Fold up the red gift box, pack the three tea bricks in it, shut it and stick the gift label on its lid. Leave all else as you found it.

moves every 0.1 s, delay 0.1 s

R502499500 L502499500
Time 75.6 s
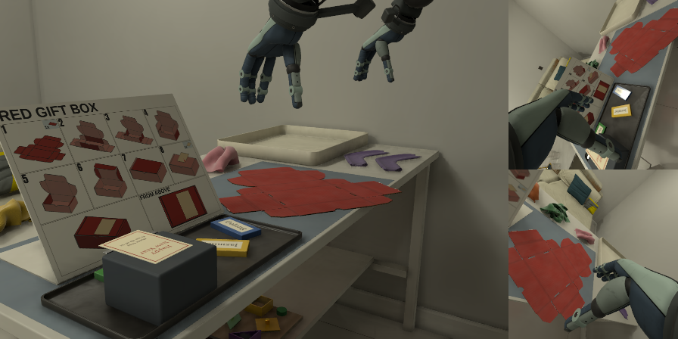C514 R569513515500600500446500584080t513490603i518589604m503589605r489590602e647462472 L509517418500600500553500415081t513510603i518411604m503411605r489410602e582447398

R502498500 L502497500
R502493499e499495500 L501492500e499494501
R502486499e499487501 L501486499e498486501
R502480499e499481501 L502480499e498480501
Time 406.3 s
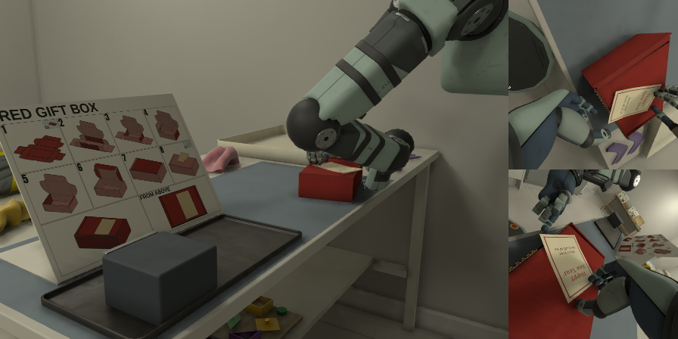C514 R549570561498600499448498414036t513516604i517563605m504566605r489566602e605469578 L572571533498500600501400500020t513483604i512438605m505463562r492466555e526530443

hold
Rt500500501i501500501m500506503
Ri501501501 Lt500499500
Rt500499501 L500500504
Ri501502500 L499501510t500495500i500504500
Rt500498500i501503500 L499501514t500498500i500501500
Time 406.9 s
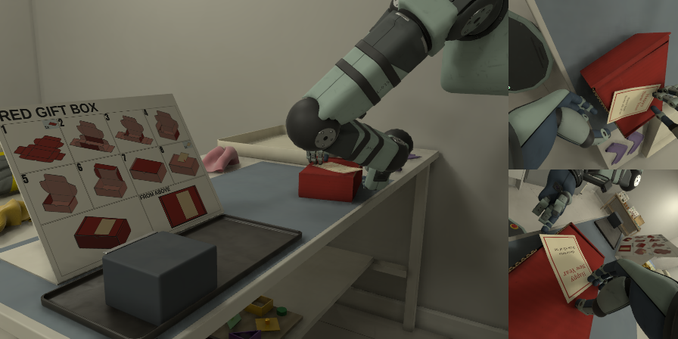C514 R549570561498600499448498414035t513516605i518563606m504565605r489566602e605469578 L572572535498500600501400500019t513483604i512438605m505463562r492466555e526530443

Rm499506503 L500501515500499499500t500498500i500501500
Rt500497500 L500501514t500501500
Ri500502500 L500501513i500501500
Rt500497500 L500501509
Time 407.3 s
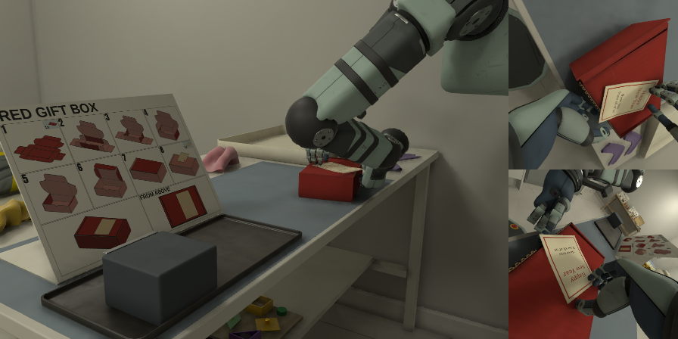C514 R549570561498600499448498414037t513515605i518565605m503564605r489566602e604469578 L572572541497500600500400500017t513480604i513440605m505463562r492466555e526530448

Rt500497500i499501500m499508503
Rt500496500i499500500m499508502
hold
Rt500496500i500499500m500509502 Lt500496500i500503500
Lt500495500i500504500
Rt500495500 Li500504500
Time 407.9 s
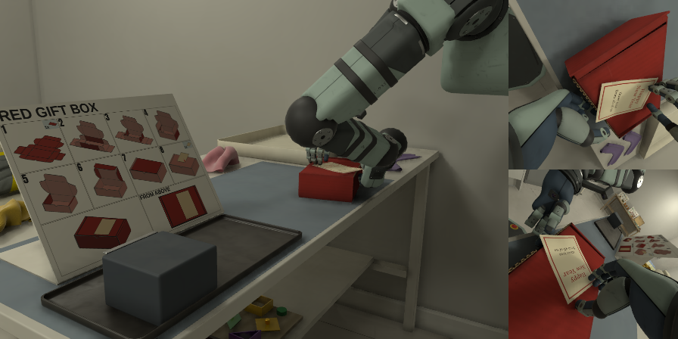C514 R549570560498600499448498414038t512515604i518566605m503564605r489566602e605469578 L572572542497500600500400500016t513480604i513441605m505463562r492466555e526530450

Lt500496500i500504500
Rm500510503 Lt500499500i500501500
Ri500498500 Lt500495499i501505499m500500499r500500499
Lt500499500i500501500m500500501r500500501
Lt500499500i500501500
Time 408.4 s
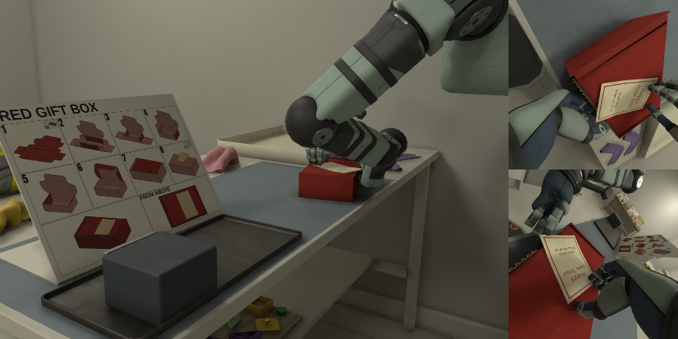C514 R549570561498600499448498414041t512512604i518566605m503565605r489566602e605469578 L572572542497500600500400500006t513474604i513447605m506463562r492466555e526530450

Lt499502501i499498501m500500501r500500501
Lt500501500i500499500
Ri499497500m500510503 Lt500495499i500505499m500500499r500500499
Lt500497500i500503500m499500500r500499500
Rt500498501m500511503 Lt500496500i500504500
Lt500497500i501503500
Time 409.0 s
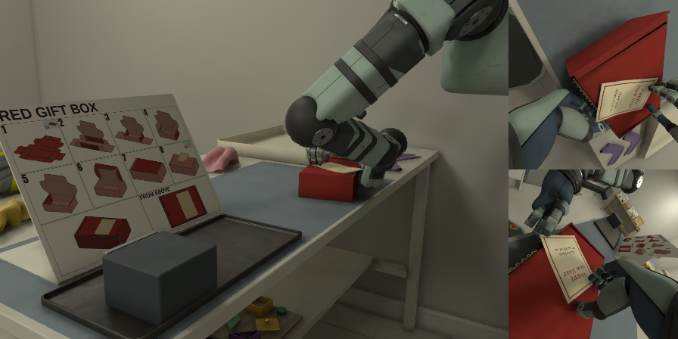C514 R549570561498600499448498414041t512512604i517566605m503565605r489566602e605469578 L572572542497500600500400500003t513472604i513449605m505463562r492466555e526530450

Rt501499501 Lt500496500i501505500
Lt500496500r500501500
Lt500496500i500504500m501500500
Ri501499500 Lt500496500i500505500
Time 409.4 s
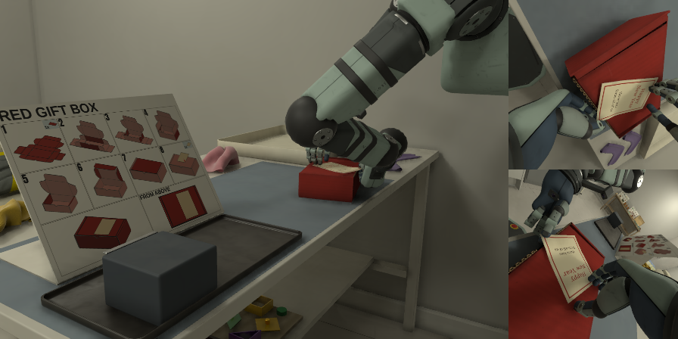C514 R549570561498600499448498414039t513513605i517564605m504566605r489566602e605469578 L572572542497500600500400500000t513468604i514452605m505463562r492466556e526530450

Rt500499500
Ri501500500 Lt500496499i501505498m500500499r500500499
Lt500495498i501505498m500500497r500500498
Lt500492498i501507498r500500497
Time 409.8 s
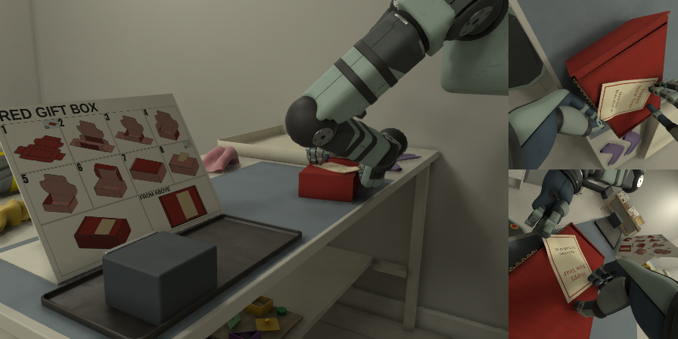C514 R549570561498600499448498414039t513513605i518564605m504566605r489566602e605469578 L572572542497500600500400500000t513466605i514455606m505463562r492467555e526530450

Ri500501500 Lt500494498i501508498m500500497
Rm499510502 Lt500493498m500500497r500500498
Lt500494498r500500498
Lt500495498i501505498m500500498r500499498
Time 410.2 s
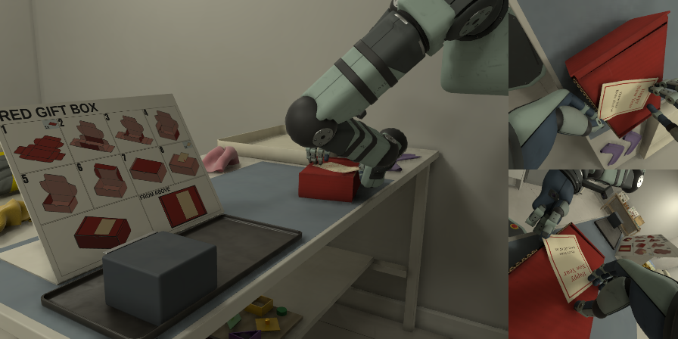C514 R549570561498600499448498414039t513513605i518564605m504566605r489566602e605469578 L572572542497500600500400500000t513465605i514456606m506463558r492467552e526530450

Rt500499499i500501499
Lt500494498
Ri500501500
Rt500499500m499509503
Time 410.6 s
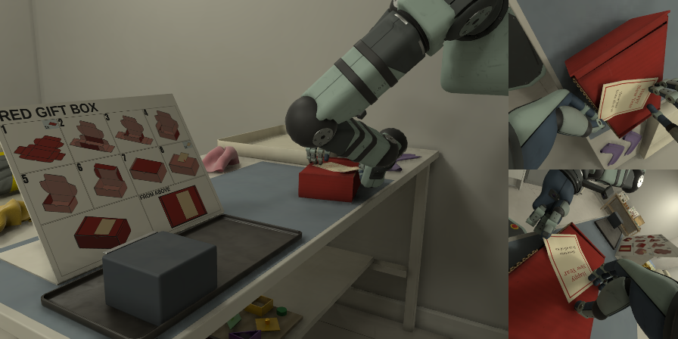C514 R549570561498600499448498414040t512513604i518565604m503566605r489566602e605469578 L572572542497500600500400500000t513466605i514457605m506463557r492466551e526530450

hold
hold
Rt501499501 L500498500
L500497500
Rt501500501i500501501 L500495501
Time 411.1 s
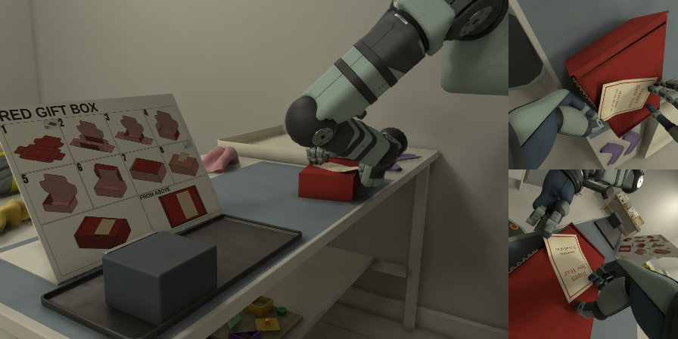C514 R549570561498600499448498414040t512513604i518565605m503566605r489566602e605469578 L572572542497500600500400500000t513467605i514457605m506463557r492466551e526530450

Rm500508504 L499494501
L499493501
L499492501
L499490501
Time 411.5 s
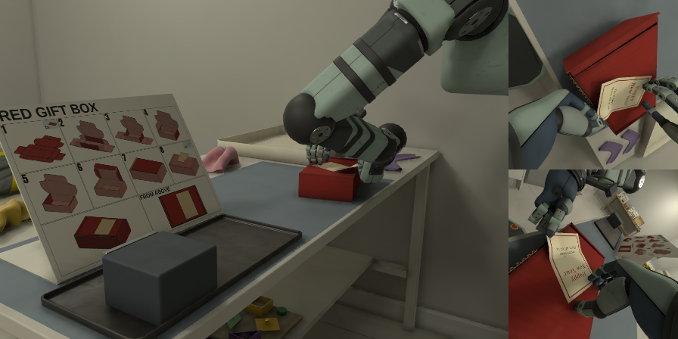C514 R549570561498600499448498414040t513513605i518565606m503566605r489566602e605469578 L571569543497500600500400500000t514467605i514457605m506463557r492466551e525529450

R504510500 L499490501
Rm499509503 L499490502t498492497
L500489502i501507498
L501492501t497492497i501508497r500499499
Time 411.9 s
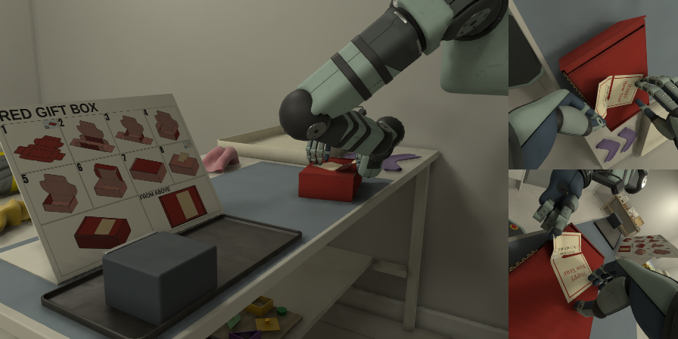C514 R549570561498600499448498414040t513513605i518566606m504566606r489566602e605469578 L570566544496500600500400500000t516465605i514454606m506463557r492466551e524527451

Ri500500499 Li502511497m500500499
L502498500t496495498m500499498r500499498
Rm499509502
Lt496494498i503516494
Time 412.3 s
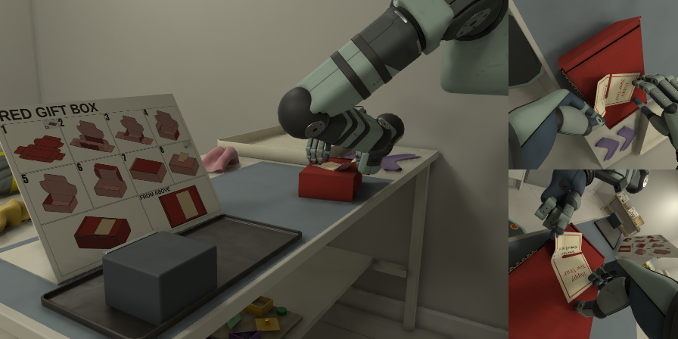C514 R549570561498600499448498414040t513513605i518565605m503566606r489566602e605469578 L570565544497500600500400500000t515463604i514452607m506463555r492464549e523526451

Rm499508502 L502498501497501497500t497489496i503520492m500500499
L501496501494501495500i502520491m500500499r500500499
L501494501492500494500t503489496i500517493
Rt500500499 L502494501491500493500m500500499
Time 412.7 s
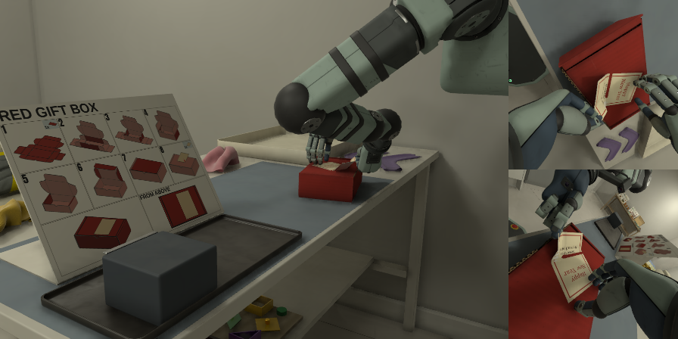C514 R549570561498600499448498414040t513513605i518566605m503566605r489566602e605469578 L570564544497506600495400506000t510460603i514455606m506462554r492464548e522524451

L501494501491501492500t504490496m500500499r500499499
L500495501490501492500t504490496
Rt500501500 L500495502489500492500e498490521
Ri500500501 L499495502489500493500
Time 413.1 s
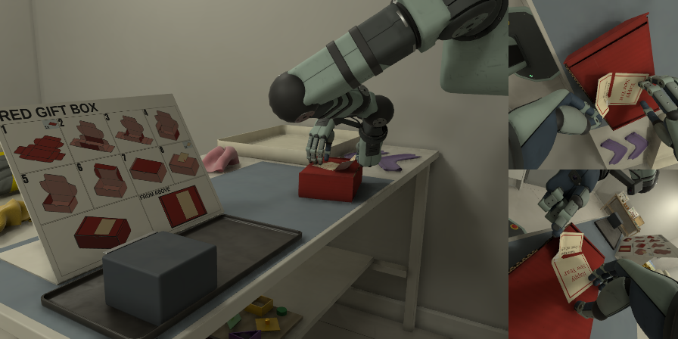C514 R549570561498600499448498414040t513513604i518566605m503566605r489566602e605469578 L570563545499520598484403519000t510459603i515454606m506462553r492463547e519520456

L499496501493500495500
Rt500501501 Lt504491496
Lt504491497i501514494
Rm500507503 L499500500r500501500
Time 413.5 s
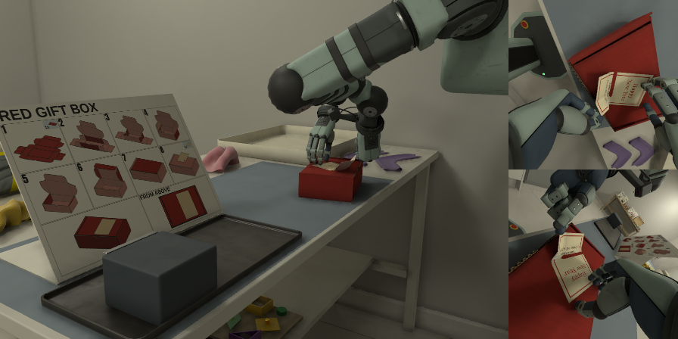C514 R549570561498600499448498414040t513513604i518566606m503567605r489566602e605469578 L570561545501527596479406527000t509461603i515457605m506462553r492463547e519517462

Ri500499500 Lt505489496i501514494
Rm500506503 Lt505491496i499510495
Lt505493497i500508496
Lm500500501r500500501
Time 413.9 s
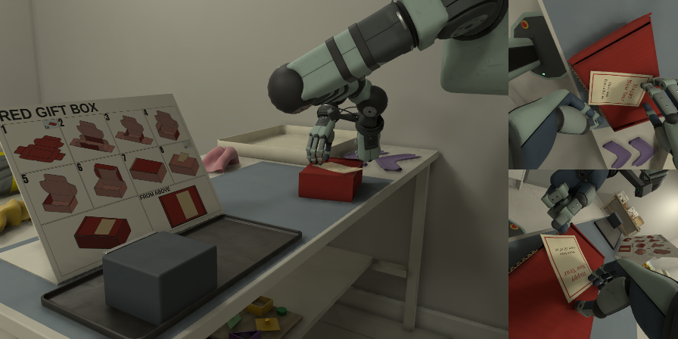C514 R549570561498600499448498414040t513513605i518565606m503566605r489566602e605469578 L569561545501528596479406527000t507459602i516462604m506462553r492464547e519516462

Lt506491497i500509496
L503498495498498500500t505494498i499507497
Ri500500499 L508496487495494500500t504505501i498499500m500500503r500501503
L510498482493492499500t504516502i498487501m500501505r500502506
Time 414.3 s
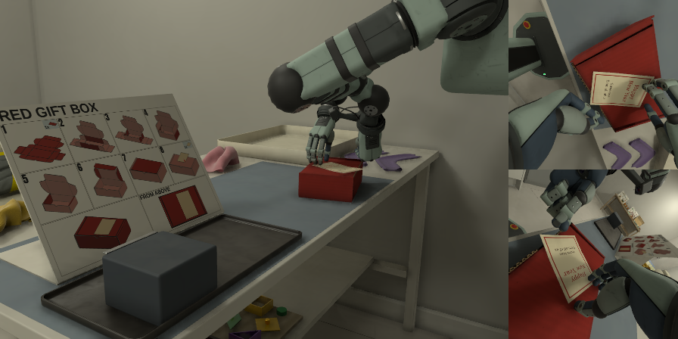C514 R549570561498600499448498414040t513513605i518565606m503566605r489566602e605469578 L570561544498529596478407528000t508458602i516463604m505462554r492464548e519516463

L509502481490492497500t505519502i497480502m500501507r500502507
Rt500500499m500506502 L504508486488493495500i498481502m500501506e501488520
L496515495488496494500t503510501i498488501e497489508
L492515502490499494500
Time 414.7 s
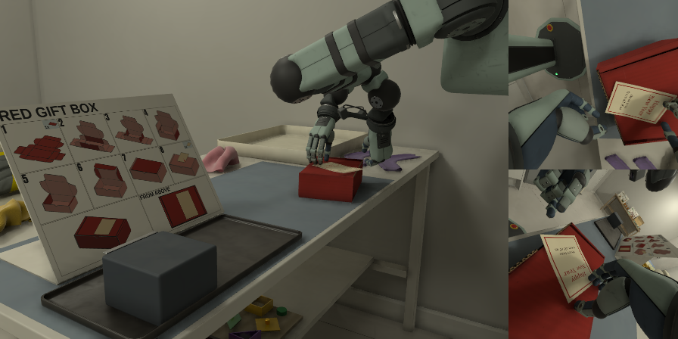C514 R549570561498600499448498414040t513513604i518565605m503566605r489566602e605469578 L573563537491543590470413539009t512476604i513445605m506463561r492467555e520513471

Ri500500501 L491507505492500494500
L491501506494500495500
L491499507494500495500
Rt500501501 L491499507495500496500
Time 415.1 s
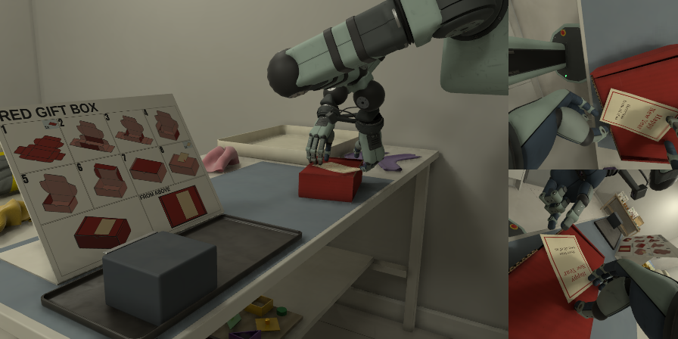C514 R549570561498600499448498414040t513513604i518565605m503566605r489566602e605469578 L569567539494554584463421548013t512478604i513443605m506464562r492467555e519510472

L490498505
L490498503
Rm500505503 L490499503
L490500503
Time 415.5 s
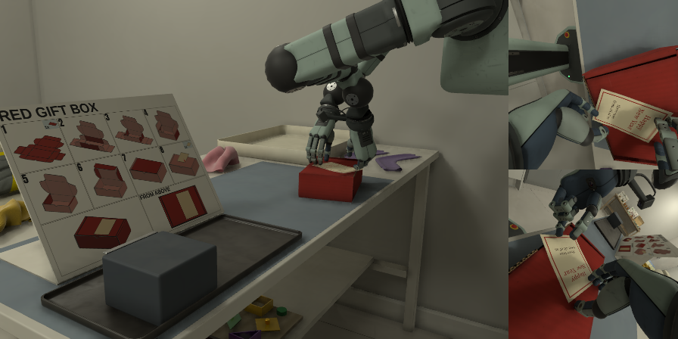C514 R549570561498600499448498414040t513513605i518565606m503566605r489566602e605469578 L565566541496557582461423551013t512478604i513443605m506464562r492467555e518508471

Ri500501500 L489500502
Rt499500500 L492502500t500497500i500502500
L498503498t500496500i500504500
L502504497t500495500
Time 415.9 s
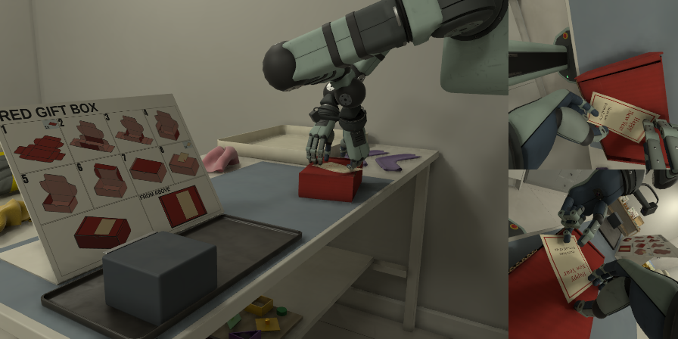C514 R549570561498600499448498414040t513513605i518565606m503566605r489566602e605469578 L561567541496557582461423551011t512477604i513444605m506464562r492467555e517507470

L502504498t500496500i500504500
L502504498t500496500i500504500
Ri500500499 L502504498t500496500i500504500
Rm499505502 Lt500496500i500505500
